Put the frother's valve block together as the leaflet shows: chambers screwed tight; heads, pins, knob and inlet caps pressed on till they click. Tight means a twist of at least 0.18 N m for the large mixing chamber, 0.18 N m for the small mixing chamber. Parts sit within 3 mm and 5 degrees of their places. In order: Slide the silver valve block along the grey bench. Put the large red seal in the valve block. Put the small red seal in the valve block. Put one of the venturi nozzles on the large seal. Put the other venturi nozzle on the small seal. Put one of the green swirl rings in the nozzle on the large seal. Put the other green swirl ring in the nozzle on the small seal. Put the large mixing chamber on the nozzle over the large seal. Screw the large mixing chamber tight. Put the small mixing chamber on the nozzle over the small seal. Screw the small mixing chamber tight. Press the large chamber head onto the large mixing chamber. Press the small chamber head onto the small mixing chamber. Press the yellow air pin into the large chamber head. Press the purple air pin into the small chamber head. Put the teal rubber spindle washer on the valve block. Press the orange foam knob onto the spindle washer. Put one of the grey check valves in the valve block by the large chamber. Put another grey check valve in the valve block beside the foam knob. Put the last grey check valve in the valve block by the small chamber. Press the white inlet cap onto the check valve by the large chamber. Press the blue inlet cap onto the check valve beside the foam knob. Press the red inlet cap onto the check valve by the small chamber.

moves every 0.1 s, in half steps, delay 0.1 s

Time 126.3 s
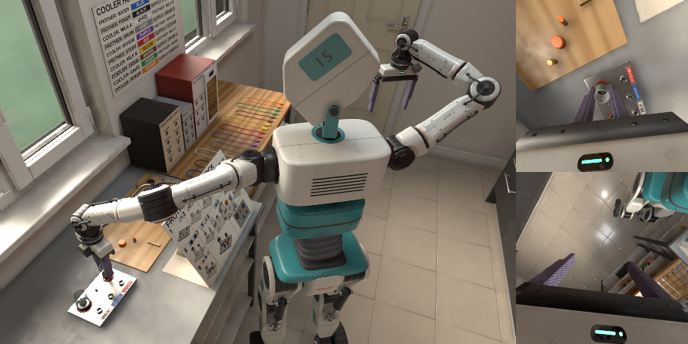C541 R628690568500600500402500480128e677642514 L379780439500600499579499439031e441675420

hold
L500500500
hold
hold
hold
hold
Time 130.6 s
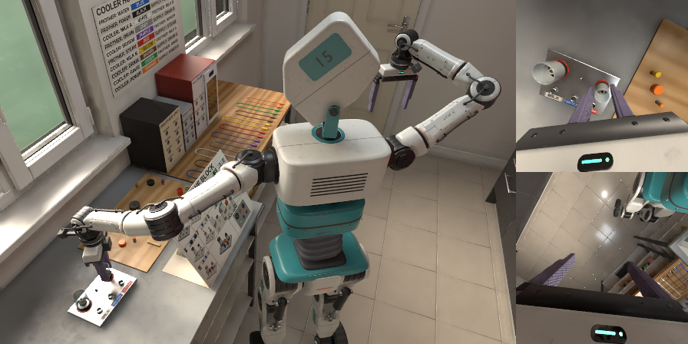C541 R628690568500600500402500480128e677642514 L379781439500600500474500597040e444686415

L500498500500396500500
L500500498500396500500e500500500
L502500500500394500500
L502500500500394500500
L500500500498394500500
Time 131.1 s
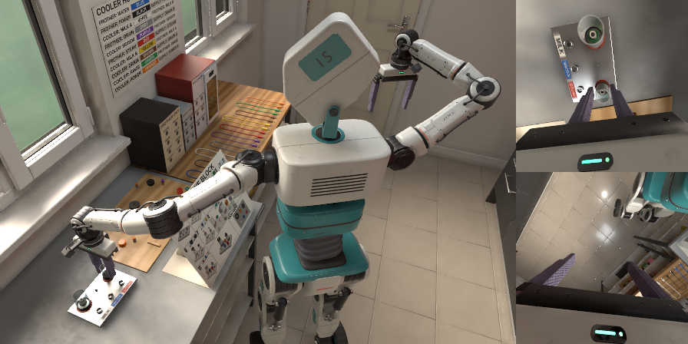C541 R628690568500600500402500480128e677642514 L379781439500600500404500529040e444685415

L500500500498394500500
L500500502500396500500
L500500500500396500500
L500500500500394500500
L500500500500394500500
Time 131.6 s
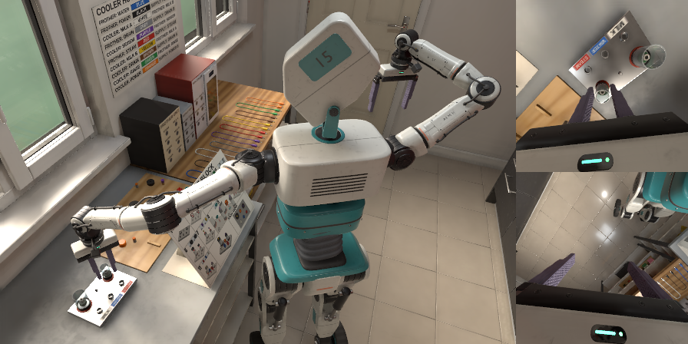C541 R628690568500600500402500480128e677642514 L379781439500600500425500434040e443682416

L500500500500396500500
L500500500498396500500
L500500502500394500500e497492504
L500500502500394500500
L500500498500396500500
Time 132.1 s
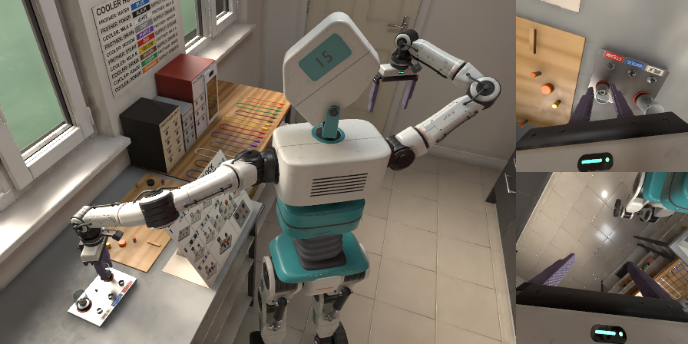C541 R628690568500600500402500480128e677642514 L379781439500600500517500401040e442679418

L500500500500396500500
L500500500500394500500
L498500500498394500500
L498500500498396500500
L500500500500396502500
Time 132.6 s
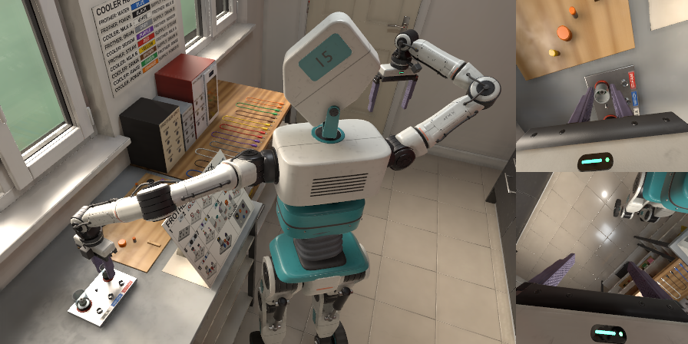C541 R628690568500600500402500480128e677642514 L379781439501600499593499463040e440675421

L500500500500394502500e499490504
L500498500500394500500
L500500500500396500500
L500500500500396500500
L500500500500420500500
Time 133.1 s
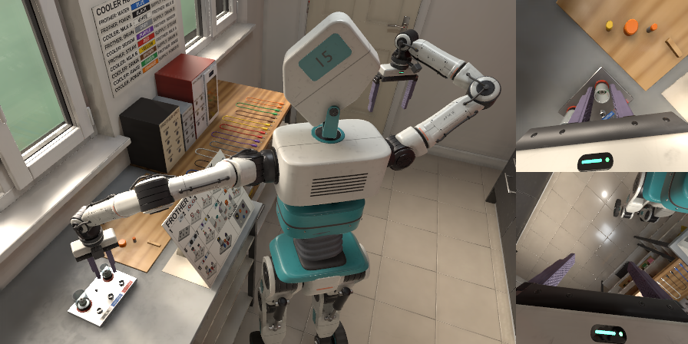C541 R628690568500600500402500480128e677642514 L379781439501600500581500559040e439672423

L498500500500462500500
L500500500
hold
L502500500498502500460
L500500500
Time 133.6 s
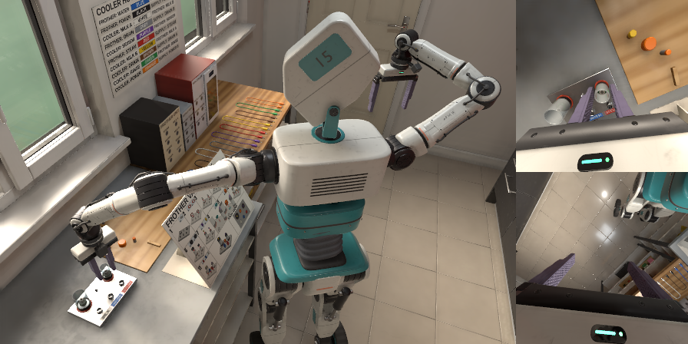C541 R628690568500600500402500480128e677642514 L379781439501600500562500579040e438670425

L500500500500500500500
hold
hold
hold
L500500500500524500500
L500500500502568500500
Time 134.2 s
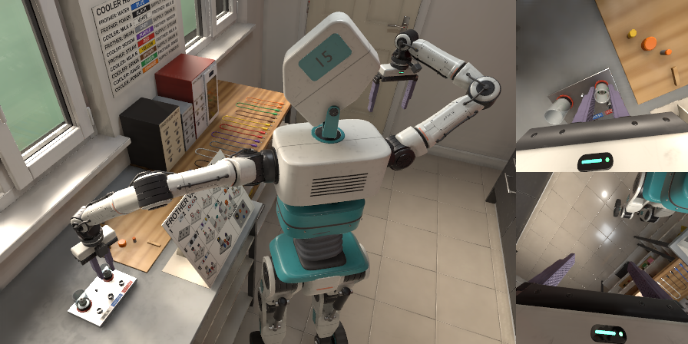C541 R628690568500600500402500480128e677642514 L378781439501600499562500579031e438670425

L500500500502596500500
L500500500502604500500
L500500500502604500500
L500500502502606500500
L502500502502606498500
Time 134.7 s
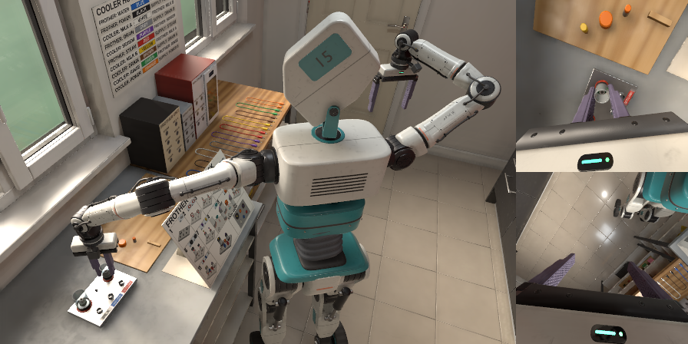C541 R628690568500600500402500480128e677642514 L378781439500600499600500506031e440673422

L502500502502604498500
L502500502502604498500
L502500502502606498500
L502500502502606498500
L502500502500604498500
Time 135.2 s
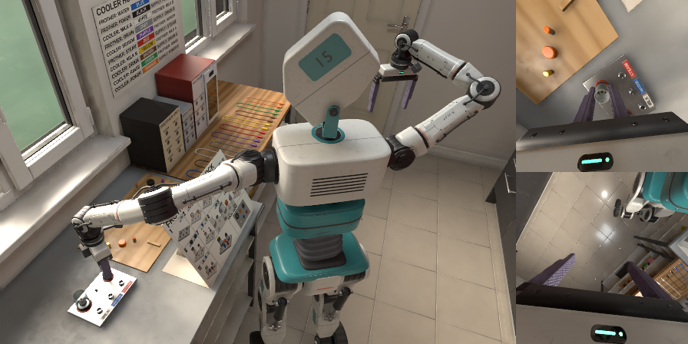C541 R628690568500600500402500480128e677642514 L378781439499600500557500418031e441677419

L502500502500604498500
L502500502499606496500
L504500499499606496500
L504500499500606498500
L504500499500606498500
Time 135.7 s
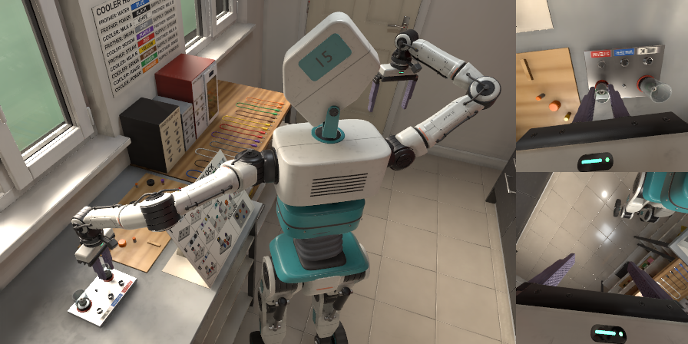C541 R628690568500600500402500480128e677642514 L378781439499600500460500408031e443681417

L504500499500606498500
L504500499498604498500
L504500499498604498500
L502500500498606498500
L502500500498606498500
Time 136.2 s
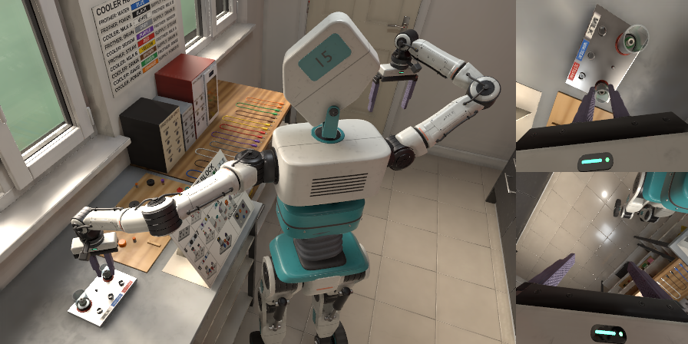C541 R628690568500600500402500480128e677642514 L378781439500600501401500486031e444683416

L502500500498606498500e502514498
L502500500498606498500
L502500500498604500500
L502500500498604500500
L502500500498606500500
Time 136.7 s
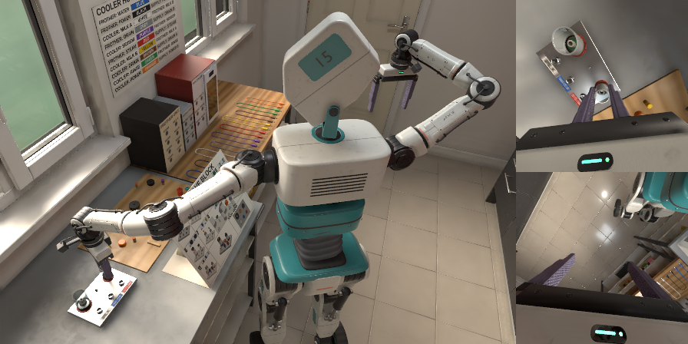C541 R628690568500600500402500480128e677642514 L378781439500600500436500577031e444686415

L502500500500606500500
L502500500500582500500
L502500500500538500500
hold
hold
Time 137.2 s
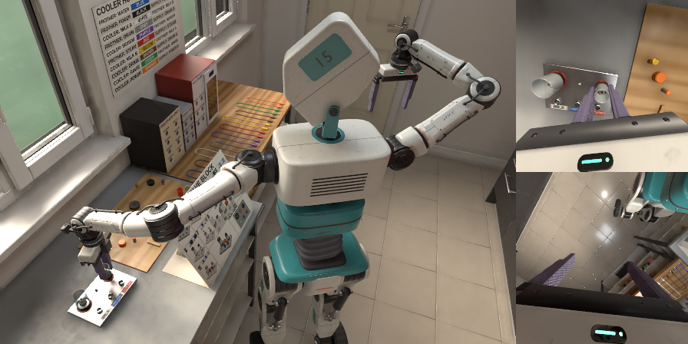C541 R628690568500600500402500480128e677642514 L378781439500600500508500600031e445687415

L502500500500500500515
L502500500500500500509
hold
hold
hold
hold
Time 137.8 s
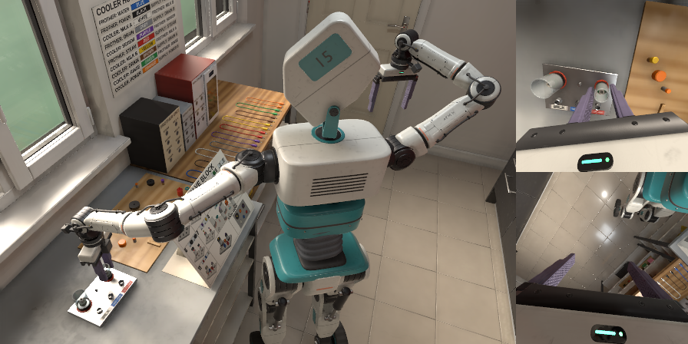C541 R628690568500600500402500480128e677642514 L379781439500600500509500600040e445687415

L500500498500492500500
L500500498498454500500
L500500500498414500500
L500500502500398500500
L500500500500394500500
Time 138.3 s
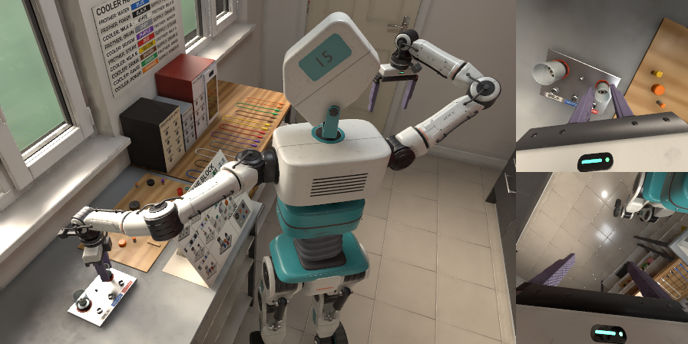C541 R628690568500600500402500480128e677642514 L379781439500600499475501597040e444686415

L500500498500394500500e500498500
L500500500500396500500
L500500500500396500500
L500500502498394500500
L500500500498394500500
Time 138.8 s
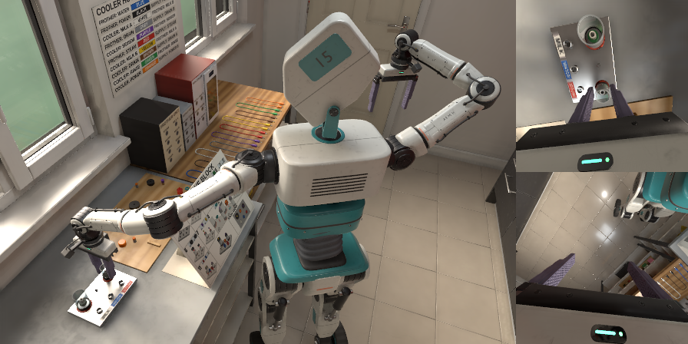C541 R628690568500600500402500480128e677642514 L379781439500600500404500529040e444685415

L500500500500394500500
L502500500500394500500
L500500500498396500500
L500500502500396500500e498494502
L500500502500394500500
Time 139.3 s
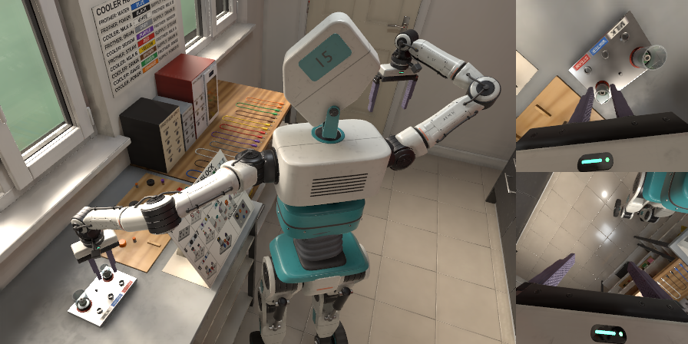C541 R628690568500600500402500480128e677642514 L379781439500600500425500434040e443682417

L500500500500394500500
L500500500500396500500
L500500500500396500500
L500500500500394500500
L498500500498394500500
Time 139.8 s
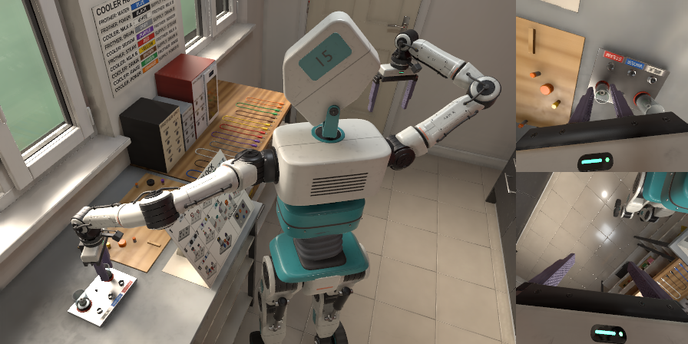C541 R628690568500600500402500480128e677642514 L379781439500600500517500401040e442679418

L498500500498396500500
L500498500500396500500e499492504
L500498500500394502500
L500500500500394502500
L500500500500396500500
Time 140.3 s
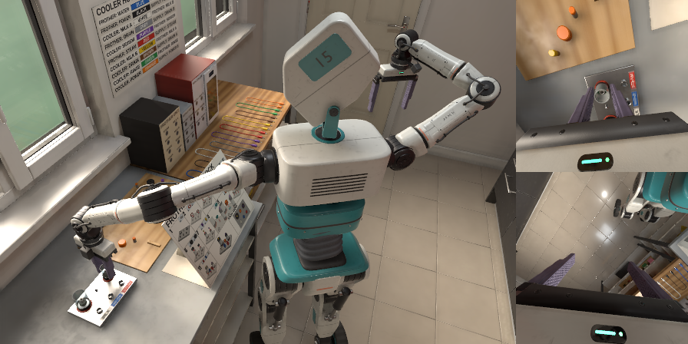C541 R628690568500600500402500480128e677642514 L379781439500600500593500463040e441676420

L500500500500396500500
L500500500500394500500
L500500500500394500500
L500500500500404500500
L500500500500442500500
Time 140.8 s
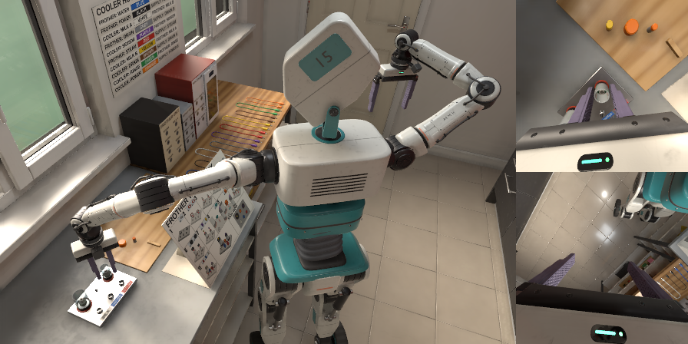C541 R628690568500600500402500480128e677642514 L379781439501600500580500560040e438672424

L500500500500480500500
hold
L500500500500500500460
hold
hold
hold
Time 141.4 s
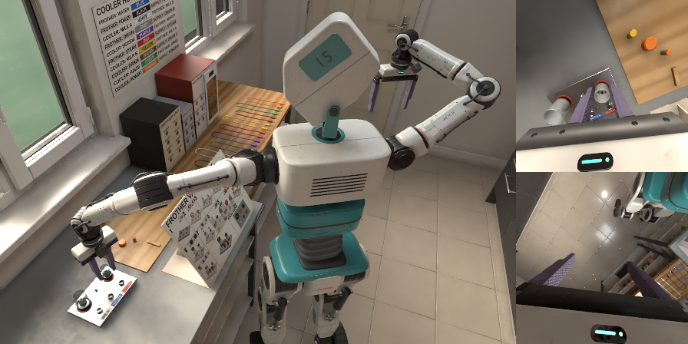C541 R628690568500600500402500480128e677642514 L379781439501600500561499579040e438670425

hold
hold
L500500500500508500500
L500500500500546500500
L500500500500586500500
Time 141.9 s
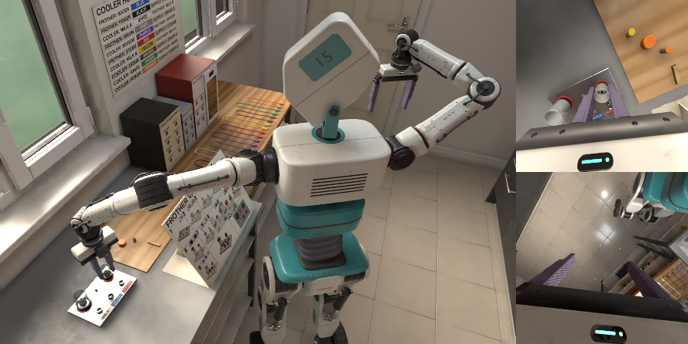C541 R628690568500600500402500480128e677642514 L379781439501600500567500574031e438670425

L500500500500602500500
L500500502500604500500
L500500502502604500500
L500500502502606500500
L502500502502606500500
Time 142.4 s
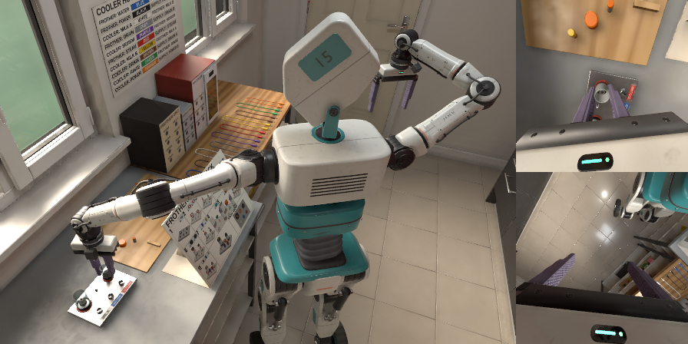C541 R628690568500600500402500480128e677642514 L378781439500600499599500485031e440674422

L502500502502604500500
L502500502502604498500
L502500502502606498500
L502500502502606498500
L504500501500606498500
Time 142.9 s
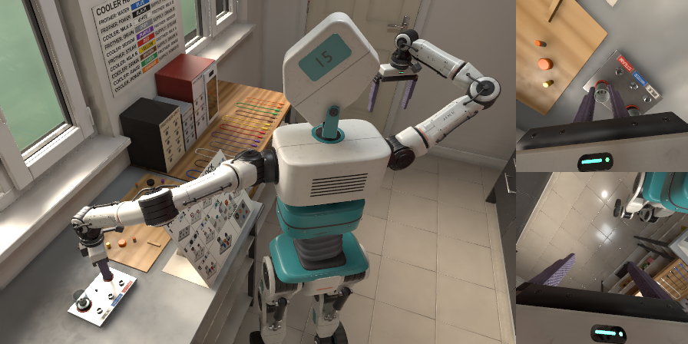C541 R628690568500600500402500480128e677642514 L378781439500600500539500408031e441678419

L504500501500604498500
L504500501500604498500e505520491
L504500499500606498500
L504500499500606498500
L504500499500606498500
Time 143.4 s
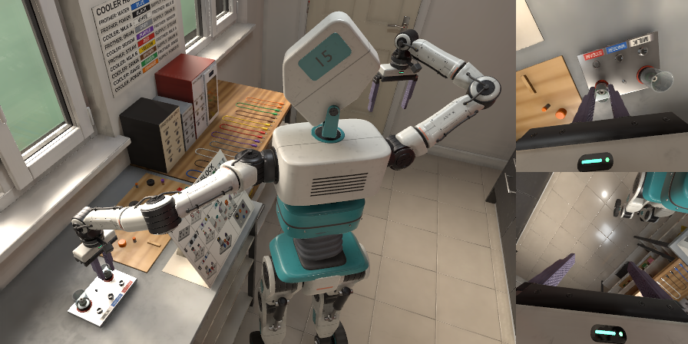C541 R628690568500600500402500480128e677642514 L378782439499600500442500418031e443682416

L504500499500604498500
L504500499498604498500
L504500498498606498500
L504500498498606498500
L504500498498604498500
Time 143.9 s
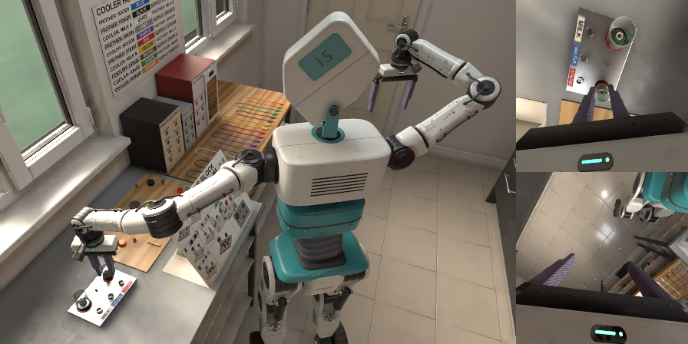C541 R628690568500600500402500480128e677642514 L378782439500600501400500507031e444685415

L502500498498604498500
L502500498498606498500
L502500498498606500500
L502500498498604500500
L502500498498604500500
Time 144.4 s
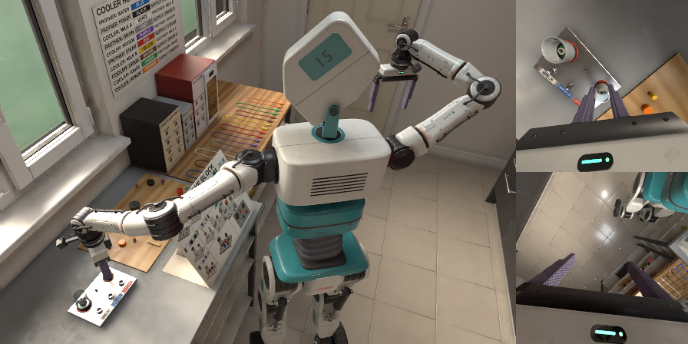C541 R628690568500600500402500480128e677642514 L379782439500600500453500588031e444686415

L500500498498598500500
L500500498498560500500
L500500498500520500500
hold
hold
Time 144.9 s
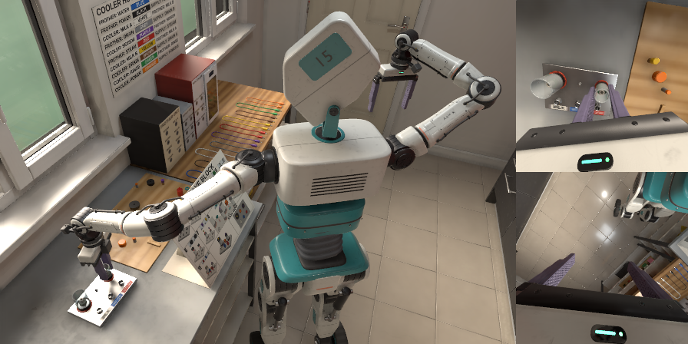C541 R628690568500600500402500480128e677642514 L379782439501600500508500600031e444687415

L500500500498500500514
L500500500498500500509
hold
hold
hold
L500500500500500500500
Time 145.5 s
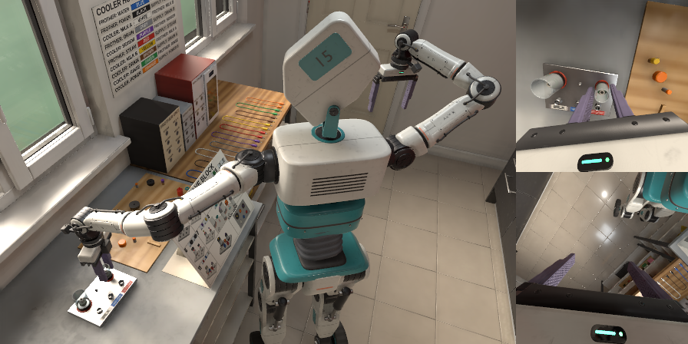C541 R628690568500600500402500480128e677642514 L379782439500600500508500600040e444687415

L500500500500494500500
L500500500500458500500e504504498
L500500500500420500500
L500500500500404500500
L500498500500400500500
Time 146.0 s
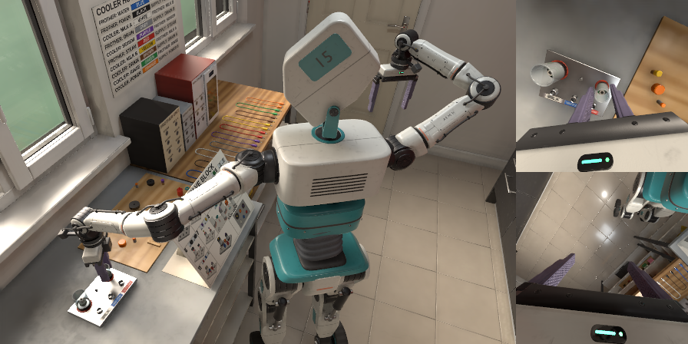C541 R628690568500600500402500480128e677642514 L379782439501600500476500597040e444688415

L500500500498400500500
L500500500498400500500
L502500500500402500500
L502500500500402500500
L500500500498400500500
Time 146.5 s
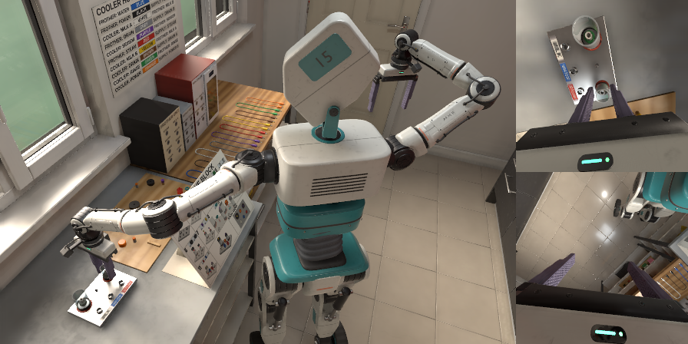C541 R628690568500600500402500480128e677642514 L379782439501600500407501536040e444685416

L500500502498400500500e502496500
L500500502500402500500
L500500500500402500500
L500500500500400500500
L500500500500400500500
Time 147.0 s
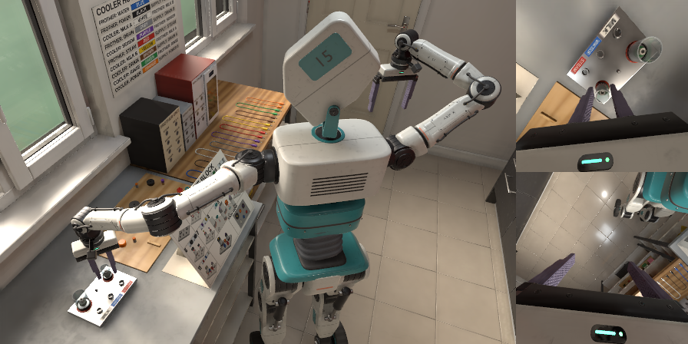C541 R628690568500600500402500480128e677642514 L379782439501600500417500445040e443684416

L500500500498400500500
L500500502498402500500
L500500502500402500500
L498500500500400502500
L500500498500400500500
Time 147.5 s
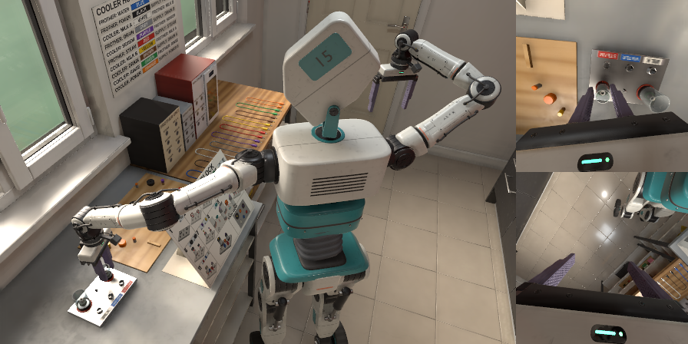C541 R628690568500600500402500480128e677642514 L379782439501600500498500400040e442680418

L500500500500402500500
L498500500500402500500
L500500502500408500500
L500500500500442500500
hold
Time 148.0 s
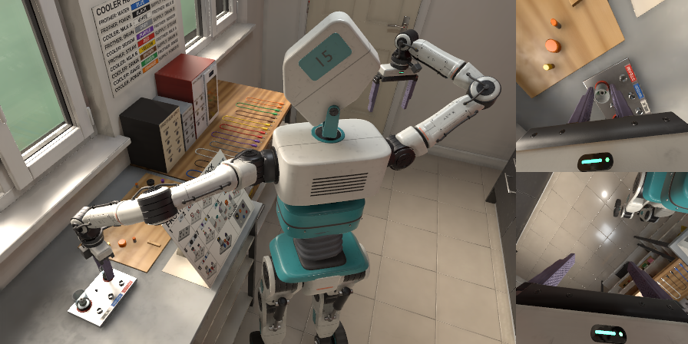C541 R628690568500600500402500480128e677642514 L379782439501600500579499439040e441677420

hold
L500500500500500500460
hold
hold
hold
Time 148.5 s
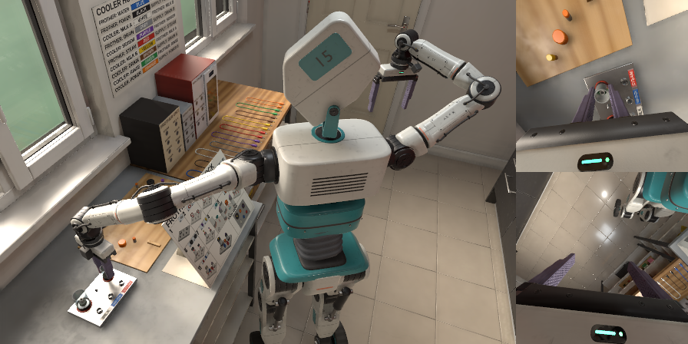C541 R628690568500600500402500480128e677642514 L379782439501600500584499446031e441677420

L502500500500508500500
L502500500500544500500
L502500500500584500500
L502500500500600500500
L502500500500602500500e509516489
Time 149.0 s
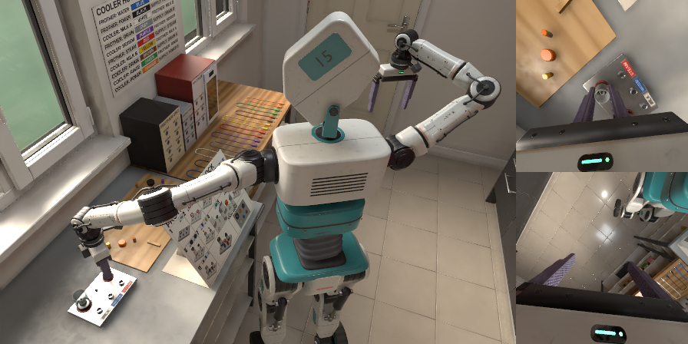C541 R628690568500600500402500480128e677642514 L379782439500600500554500416030e441678419

L502500500500604500500
L502500500500604500500
L502500500502602498500
L502500500502602498500
L502500500500602498500
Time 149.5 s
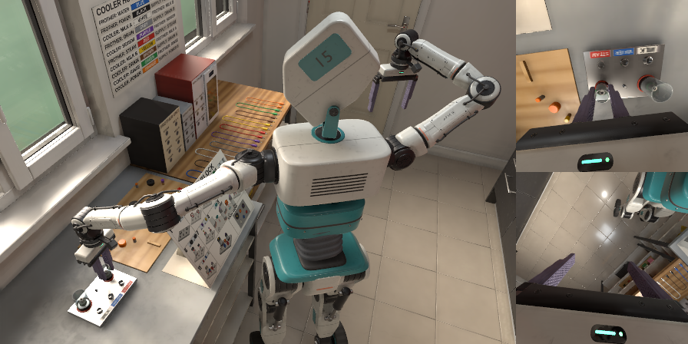C541 R628690568500600500402500480128e677642514 L379782439500600500459500409030e443681417

L502500500500602498500
L504500499500602498500
L504500499500602498500
L504500499500604498500
L504500499500604498500
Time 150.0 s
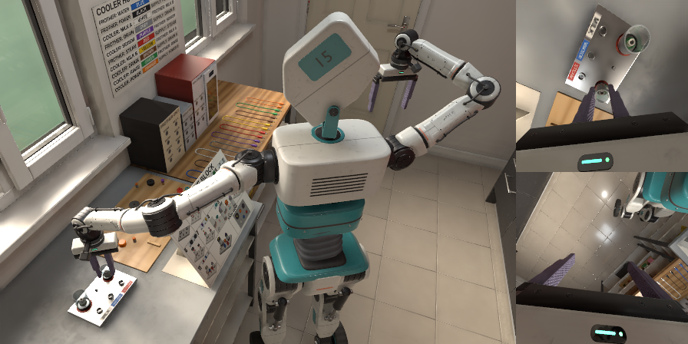C541 R628690568500600500402500480128e677642514 L378782439499600500401499484030e444684416

L504500499500602498500
L504500499500600498500
L504500499500592498500
L504500499500580498500
L504500499500558498500
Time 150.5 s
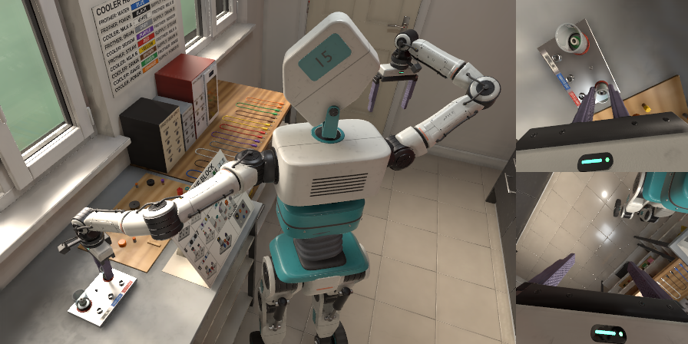C541 R628690568500600500402500480128e677642514 L378782439499600500429499570030e444686415

L502500500500542498500
L502500500498538498500
L502500498498534500500
L502500498500524500500
hold
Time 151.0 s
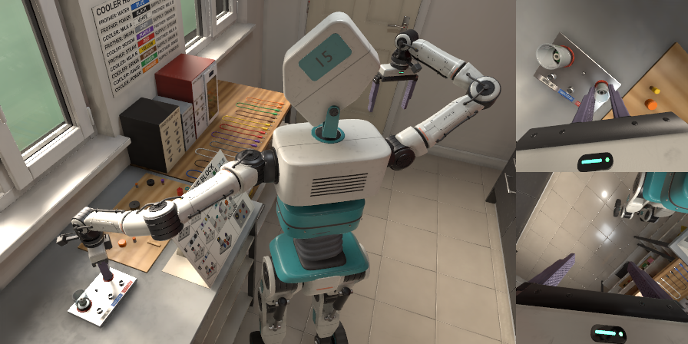C541 R628690568500600500402500480128e677642514 L379782439500600500457500590031e444686415

hold
L502500498500504500515
L502500498500502500511
hold
hold
L500498500500502500500
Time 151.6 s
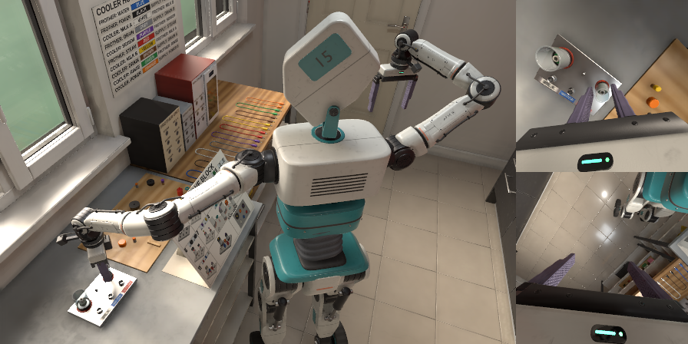C541 R628690568500600500402500480128e677642514 L379782439500600500459500591042e444687415

hold
L498498500
L498484500
L500462500e505494493
L500434502500498500500
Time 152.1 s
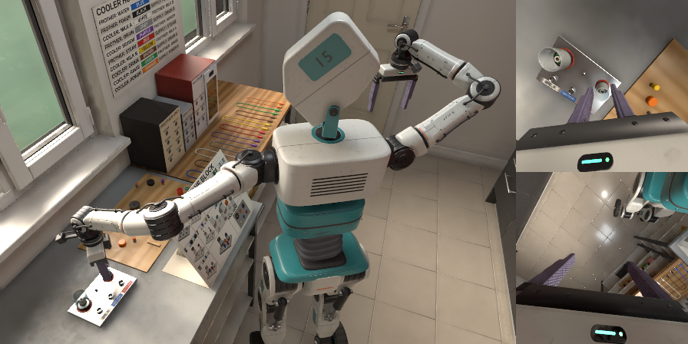C541 R628690568500600500402500480128e677642514 L379779439500600500460500592042e445686415

L499420508500492500503
L501438538500480500500
L501468572500468500505
L500492593500464498500
L502504596500462498503
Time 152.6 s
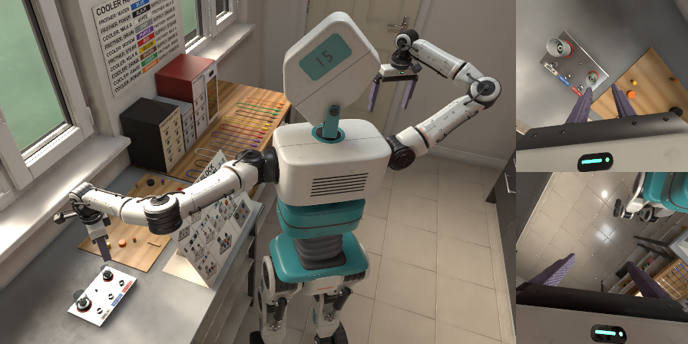C541 R628690568500600500402500480128e677642514 L379764450500600500444500583047e445680415

L502508596500462500500
L502508595500462500500
L502510596500464500500
L500510597500464500505
L500510595502462502500
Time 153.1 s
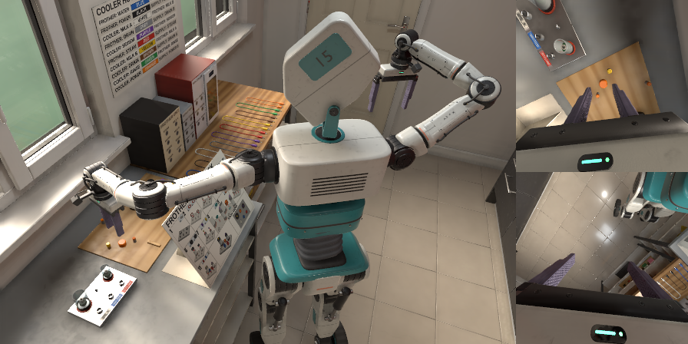C541 R628690568500600500402500480128e677642514 L379767477501600499418501558055e434681427

L502510595502462502500
L502508595500462500500
L500508597500462500500
L500510597500464500500
L502510595500464500504
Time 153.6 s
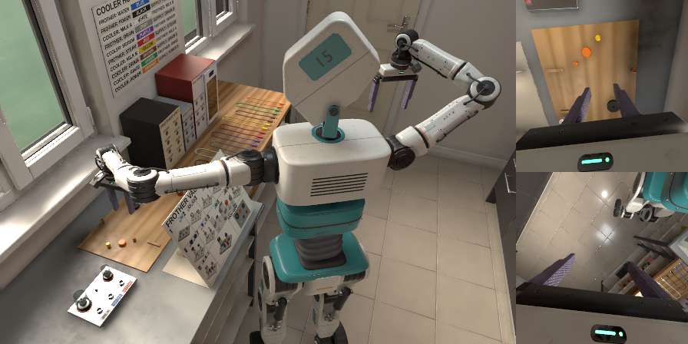C541 R628690568500600500402500480128e677642514 L379769504501600500403501524055e425684445

L502520591500462502500
L500532581500462502500
L501542556500464500497
L502550528500468500500
L499542510502482502500
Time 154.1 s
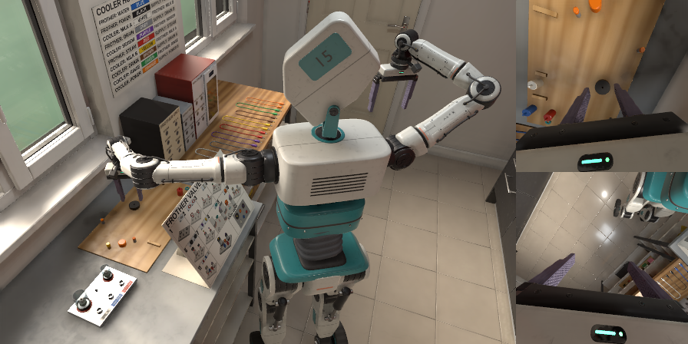C541 R628690568500600500402500480128e677642514 L380778524501600499401501489059e421689465

L498528502
L500512500
L500504498500500500500
hold
hold
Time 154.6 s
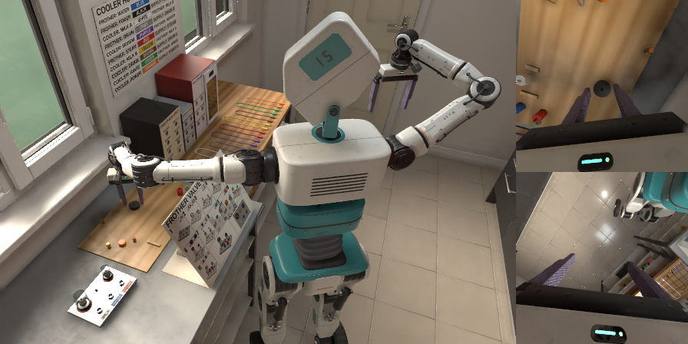C541 R628690568500600500402500480128e677642514 L379783524500600500401500484056e421691467

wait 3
L500514502
L500526502
L500522502
hold
hold
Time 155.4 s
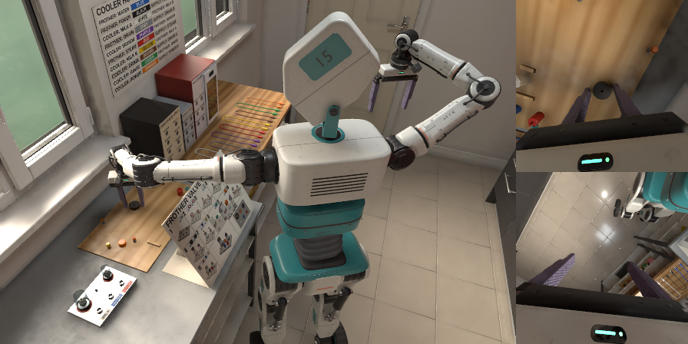C541 R628690568500600500402500480128e677642514 L379787525501600500401500484056e421692469

L500500500500500500460
L500500500500500500460
L500500500500500500460
hold
L500500500500500500490
L500500500500500500490
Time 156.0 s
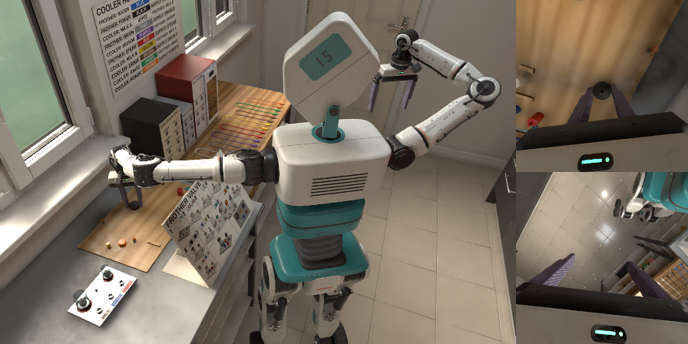C541 R628690568500600500402500480128e677642514 L379787525501600500401500484043e421692469

L500500500500500500490
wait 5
L499482496500496500500
L498466488500492500500
L495462458500482500500
L493464428500470500500
L491472410500466500500
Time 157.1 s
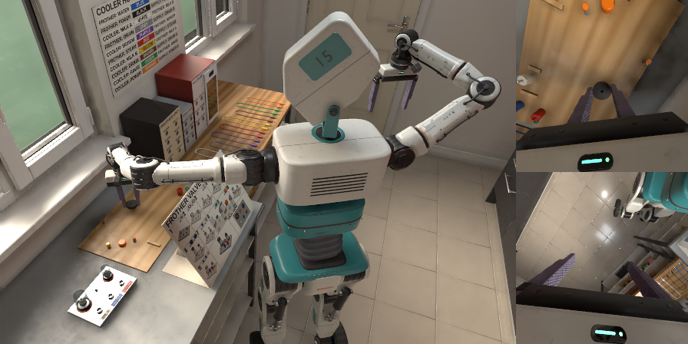C541 R628690568500600500402500480128e677642514 L379780518500600500404500473043e421690464

L490480405500466500500e514480424
L490482403500466498500e517484429
L490482403500464498500e522486433
L490482403500464498500
L489482401500466500500
